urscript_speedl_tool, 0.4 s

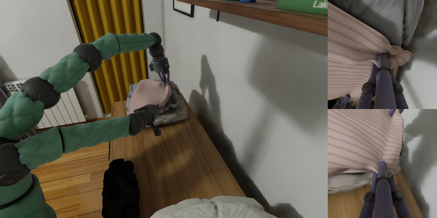R -43 494 683, 34 34 88, 51 -85 13, 9. L 3 458 853, 25 97 -7, 71 -13 69, 10. Camera 645, -2 59 81, 100 3 0

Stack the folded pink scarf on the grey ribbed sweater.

speedl(in_tool([0.000, -0.001, -0.001, 0.00, 0.00, 0.00]), a=5) # right
rq_move(241) # right
speedl(in_tool([-0.001, 0.000, 0.001, 0.00, 0.00, 0.00]), a=5) # left
rq_move(241) # left
